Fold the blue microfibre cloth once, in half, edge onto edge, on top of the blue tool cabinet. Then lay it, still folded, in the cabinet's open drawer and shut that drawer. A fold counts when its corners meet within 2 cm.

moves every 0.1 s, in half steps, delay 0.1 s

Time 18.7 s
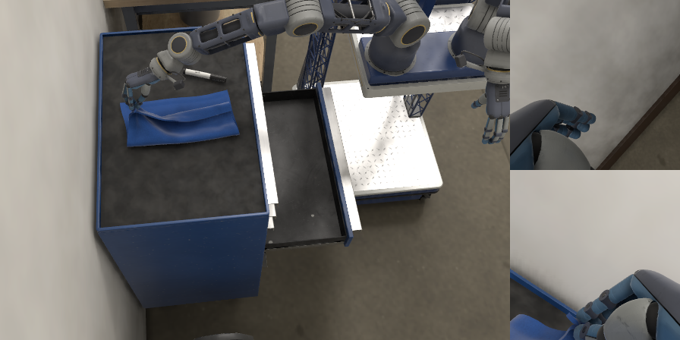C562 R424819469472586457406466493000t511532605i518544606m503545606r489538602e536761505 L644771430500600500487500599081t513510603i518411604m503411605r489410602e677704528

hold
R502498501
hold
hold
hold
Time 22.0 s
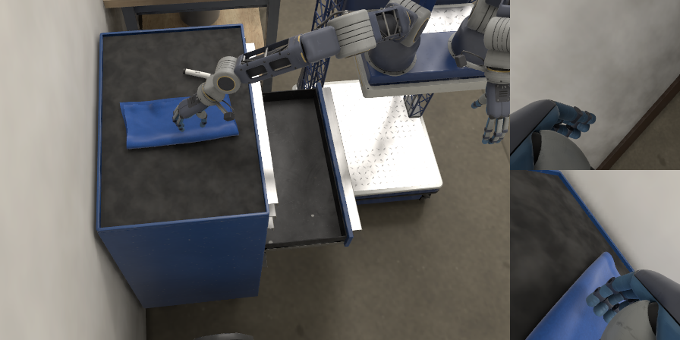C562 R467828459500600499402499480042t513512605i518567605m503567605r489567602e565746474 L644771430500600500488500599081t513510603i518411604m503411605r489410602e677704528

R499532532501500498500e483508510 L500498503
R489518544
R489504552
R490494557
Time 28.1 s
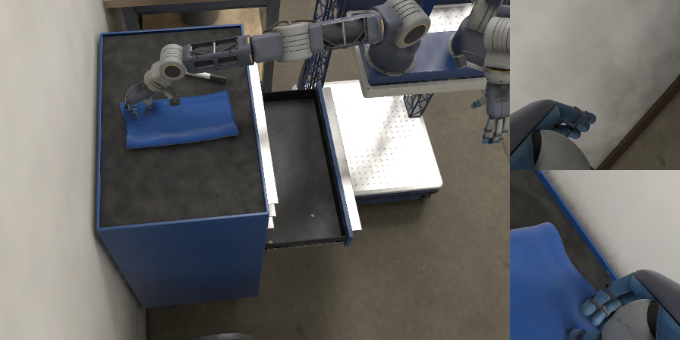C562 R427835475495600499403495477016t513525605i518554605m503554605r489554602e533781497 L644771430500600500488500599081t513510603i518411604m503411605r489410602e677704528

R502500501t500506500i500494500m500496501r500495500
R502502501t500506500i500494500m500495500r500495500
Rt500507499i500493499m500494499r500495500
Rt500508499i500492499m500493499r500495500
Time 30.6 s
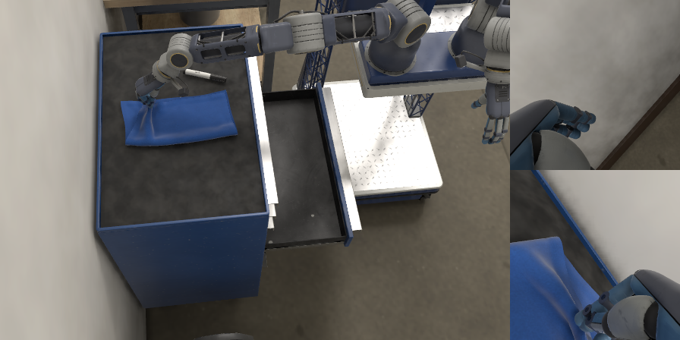C562 R436826477499600500403499477000t512542604i518540605m505545608r489538602e540765492 L644771430500600500488500599081t513510603i518411604m503411605r489410602e677704528

hold
hold
hold
hold
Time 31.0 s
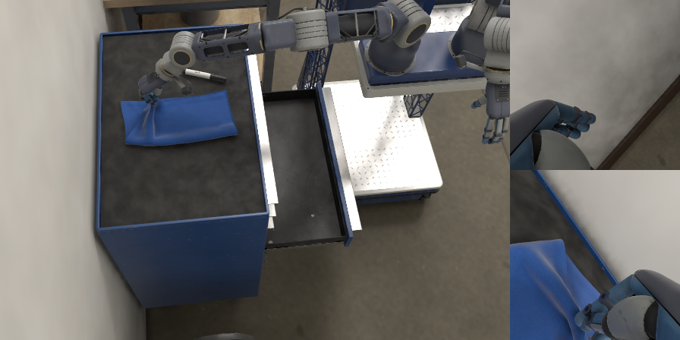C562 R437825477500600500403500477000t511543603i518539604m505545608r489538602e541763491 L644771430500600500488500599081t513510603i518411604m503411605r489410602e677704528

Rt505519491
R502498501
Rt503497501i500503501m498497497r500501500
Rt502494501m498497497r500504500
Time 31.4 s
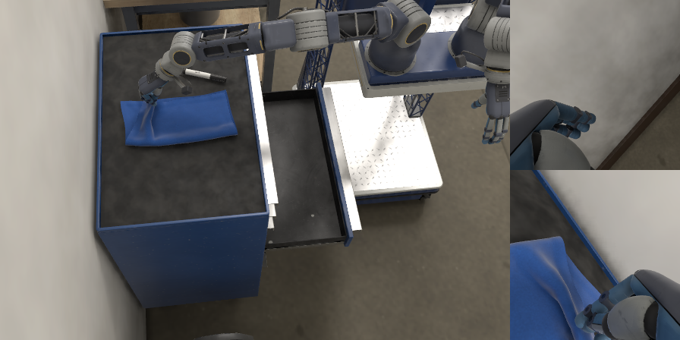C562 R437825477500600500403500477000t510543603i517538604m505545608r489538602e541763491 L644771430500600500487500599081t513510603i518411604m503411605r489410602e677704528

hold
Rt503503498i500497499m500494497
Rt504508496i499495498m501493496
Rt504510496i499494498m501493496
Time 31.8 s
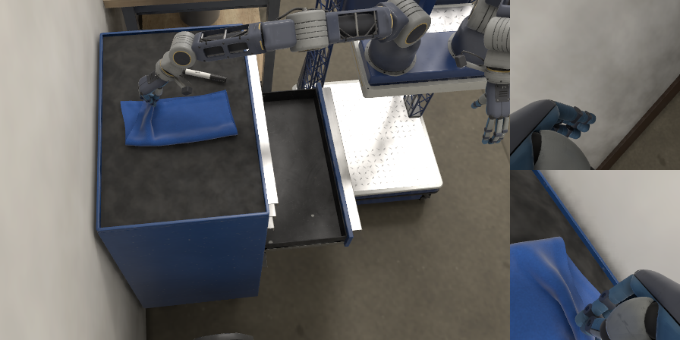C562 R437825477500600500403500477000t510542603i518539604m503545607r489542602e541763491 L644771430500600500488500599081t513510603i518411604m503411605r489410602e677704528

Rt504511495m501492496
Rt504510496m501493496
Rt504506498i500497499m500494497
hold
Rt504505499i500498499
Rt503500500i500501500m501496498
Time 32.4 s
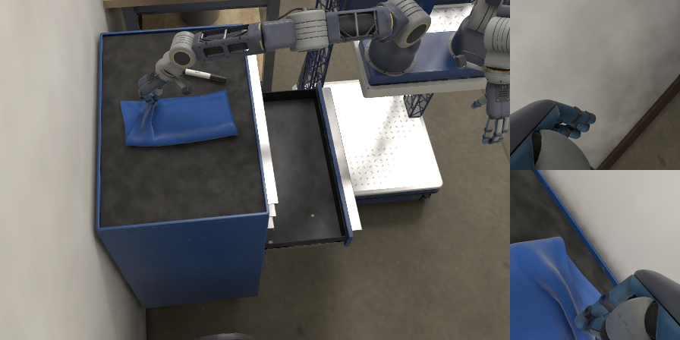C562 R437825477500600500403500477000t510542603i518538604m502544607r489542602e541763491 L644771430500600500488500599081t513510603i518411604m503411605r489410602e677704528

Rt503496502i500503501m501497499
hold
R503498502498500506500t503498501i500502501m501497498
R505500504496500515500t503498501
R505502504495500524500t503499500
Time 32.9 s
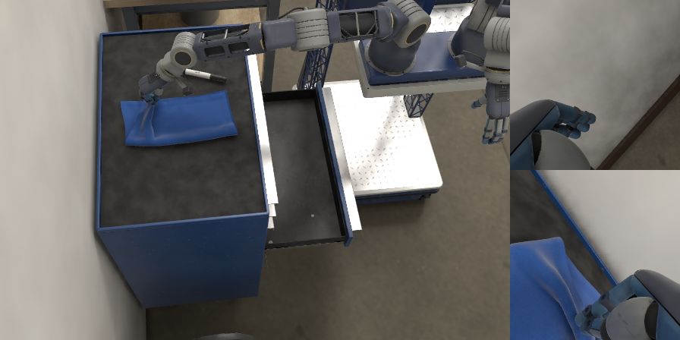C562 R437826477497600499403497477000t510541603i518540605m503545607r489542602e542762491 L644771430500600500488500599081t513510603i518411604m503411605r489410602e677704528

R505506504494500525500t503502500i500499500m500495498
R504504505494500521500t503503499i500498499
R504502505496500515500m500495497e503476520
R504502505497500510500i499498499
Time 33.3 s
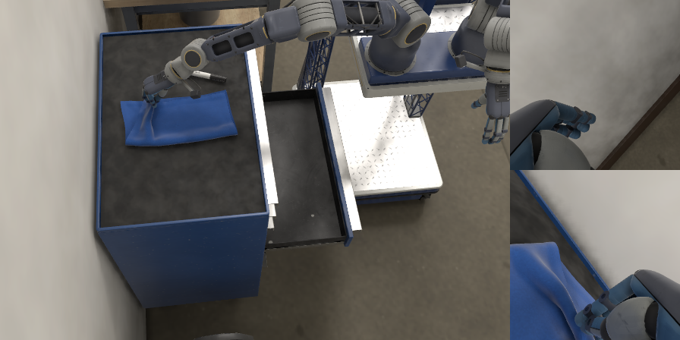C562 R437827477481598495405480478000t510542603i518539604m503545607r489542602e544754494 L644771430500600500488500599081t513510603i518411604m503411605r489410602e677704527

R503504502497500510500t504506498i499497499m501494497
R502500504498500509500t504508497i499496498
R507514508t504507497m501494497
R508516506501500506500t504504498i500497499
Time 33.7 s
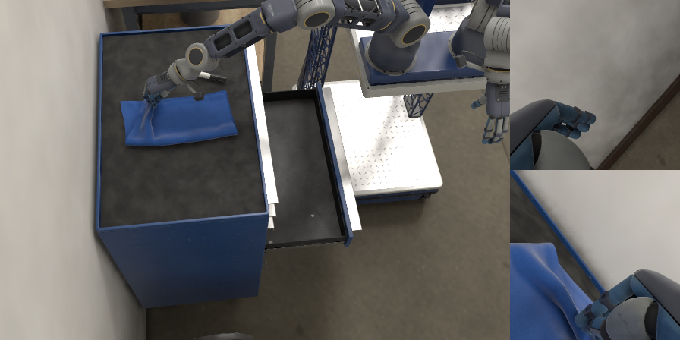C562 R438829478474596494406474478000t510542603i517539604m503545607r489542602e541749505 L644771430500600500488500599081t513510603i518411604m503411605r489410602e677704527

R504498505499500512500t505520492i499489495m501488495r500496500
R501486498494500521500t505520492
R502494497492498527500
R501498498492498524500i499488494
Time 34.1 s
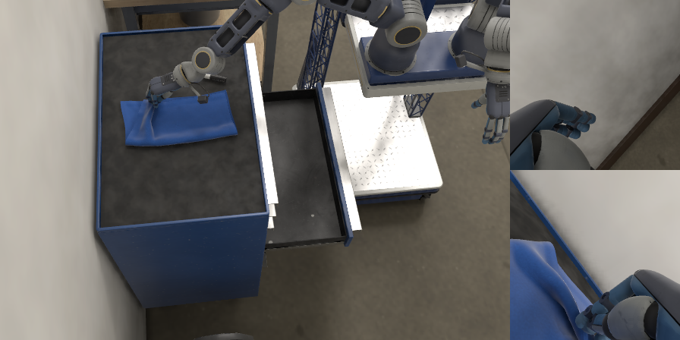C562 R438829478464593493409464479000t509543603i517539604m502544607r489539603e537750522 L644771430500600500487500599081t513510603i518411604m503411605r489410602e677704527

R502498497494498518500e487526545
hold
R502500501498500503500i498489495
hold
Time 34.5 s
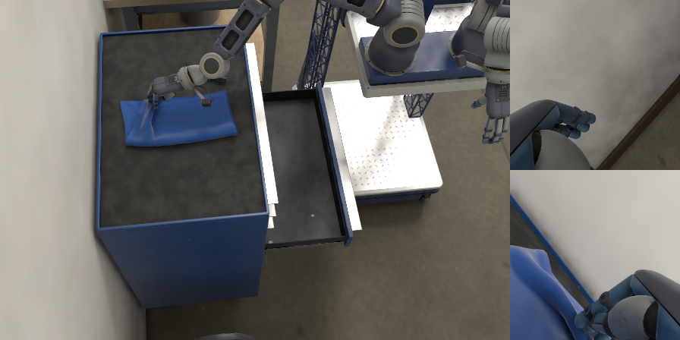C562 R438829477454588490414453480000t510543603i518538604m502544607r489538602e534755532 L644771430500600500488500599081t513510603i518411604m503411605r489410602e677704527

Rt505519491
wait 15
R496506505
R488516506
R482516507
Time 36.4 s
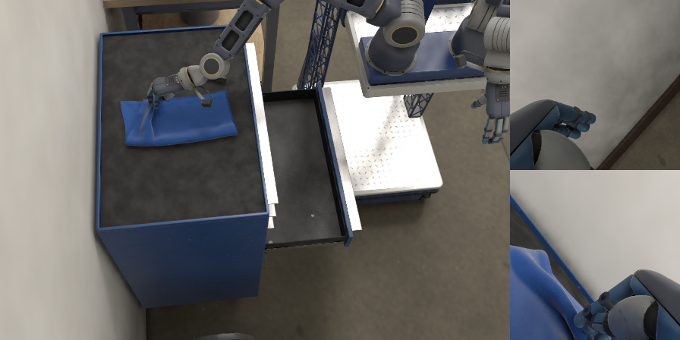C562 R438830478454588489414453480000t510543603i519538604m502543607r489538602e534756533 L644771430500600500488500599081t513510603i518411604m503411605r489410602e677704527

R478508506
R475504506
R472500507
R472498507
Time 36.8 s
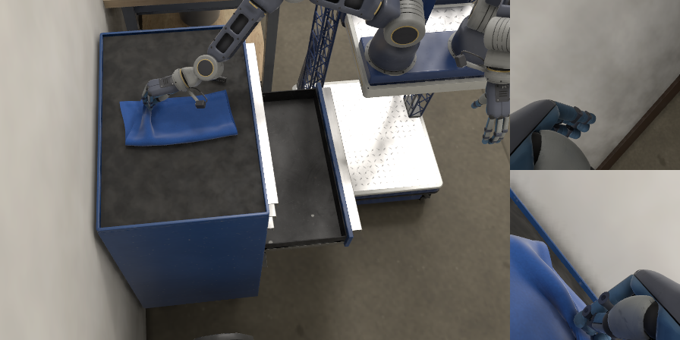C562 R433833479454588489414453480000t510543603i519538604m502543607r489538602e532760531 L644771430500600500487500599081t513510603i518411604m503411605r489410602e677704527

R474500508
R475500506
R478500506
hold
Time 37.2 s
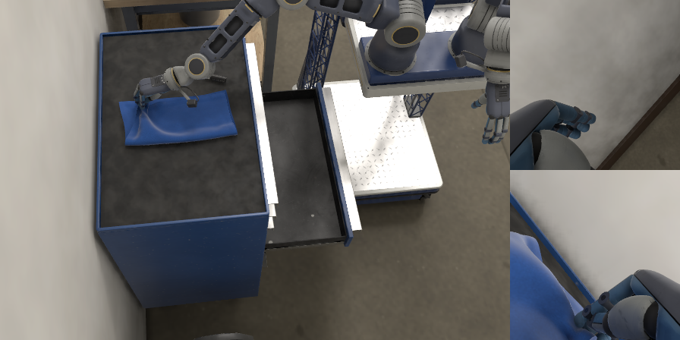C562 R427833479454588489414453480000t510543603i519538604m502543607r489538602e530764529 L644771430500600500488500599081t513510603i518411604m503411605r489410602e677704527

R498496503
hold
hold
hold
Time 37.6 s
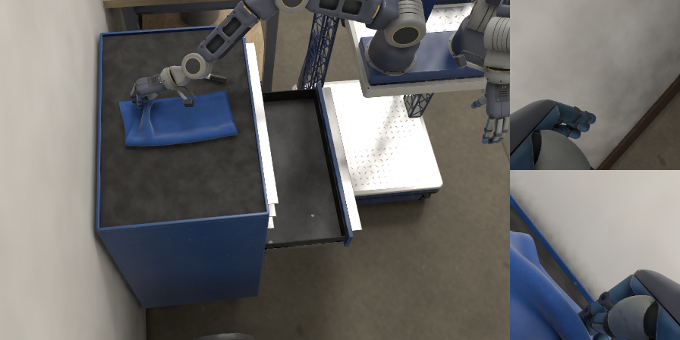C562 R425833480454588489414453480000t510543603i519538604m502543607r489538602e530765528 L644771430500600500488500599081t513510603i518411604m503411605r489410602e677704527

R500498503t502496501i499504501m501499498r500503500
Rt502494501r500504500
Ri499503501m501498498
Rt503503498i499497499m501495497
Rt504508497i499495498m501493497
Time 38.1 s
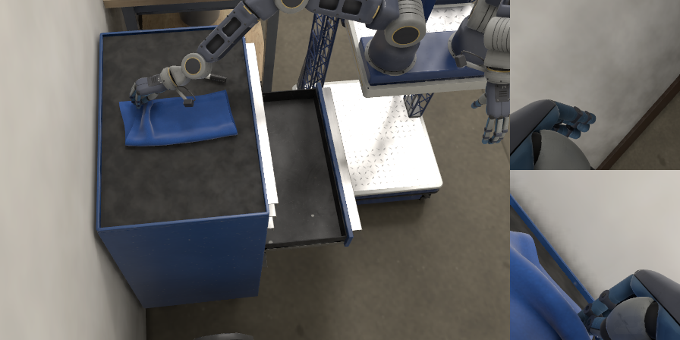C562 R425833480454588489414453480000t510541603i518540605m503545607r489542602e530765528 L644771430500600500488500599081t513510603i518411604m503411605r489410602e677704527

Rt504508497
Rt504508497
Rt504506498i500497499m500494497
Rt504505498
Rt503504499i500498499m500495497
Rt503496501i500502500m501497498
Rt503495502i500503501
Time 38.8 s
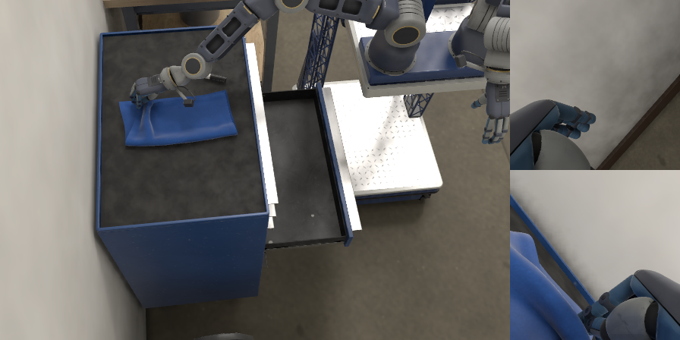C562 R425833480454588489414453480000t510540603i518539604m503544606r489542602e530765528 L644771430500600500488500599081t513510603i518411604m503411605r489410602e677704527

hold
Rt503503499i500499500m500496498
R499498502t503502500i500499500m500496498
R487498500t503501500i499500500
R478498499t503499501i500501501m501497499
R477498498i500501500m501497498
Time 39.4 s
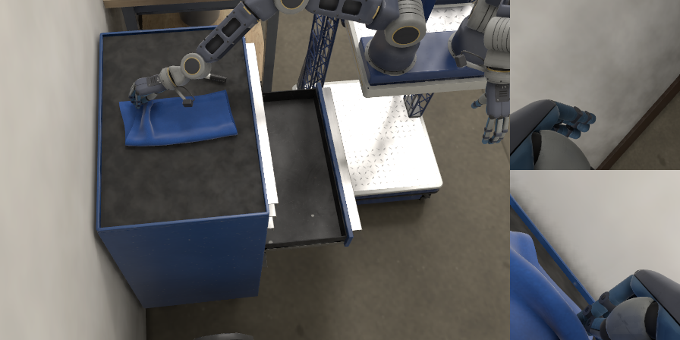C562 R424833480454588489414453480000t510541603i518539605m503544606r489542602e530766527 L644771430500600500487500599081t513510603i518411604m503411605r489410602e677704527

R480498500t503501500i500499500m501496498
Rt503498500i500501500m500497498
R497498500t503499500
R502498501t503505498i499497499m500495497
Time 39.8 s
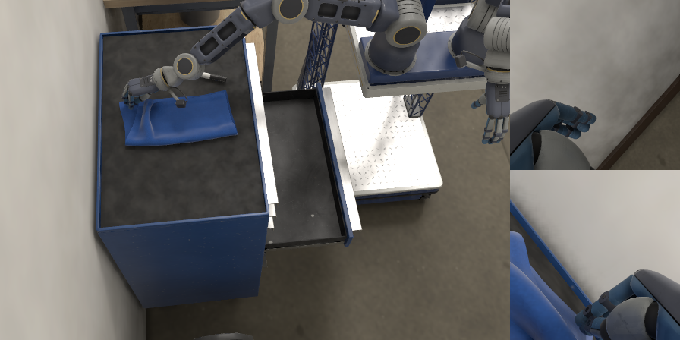C562 R420833479454588489414453480000t510541603i518539605m503544607r489542602e529769523 L644771430500600500488500599081t513510603i518411604m503411605r489410602e677704527

Rt505515494i499492497m501492496
Rt505514494
Rt504504499i500498499m501495498
Rt502495502i500503501m501497499
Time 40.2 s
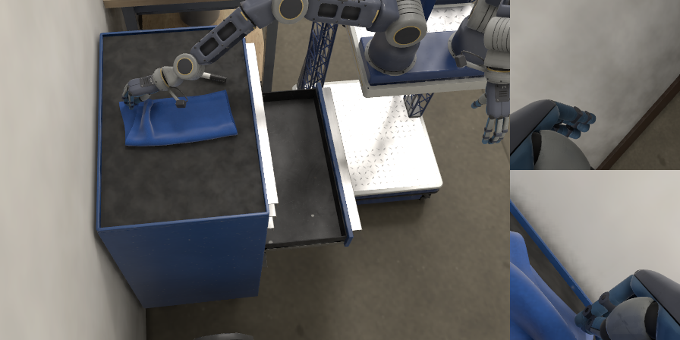C562 R420833479454588489414453480000t510541603i518539604m503544607r489542602e529769523 L644771430500600500487500599081t513510603i518411604m503411605r489410602e677704527

hold
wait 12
R500480503501500496500t503497501i500503501m500498499
R499460502502500494500t503491502i501508502m500504499r500506501
R500454500502500494500t503481502i500516502m500512500r500513501
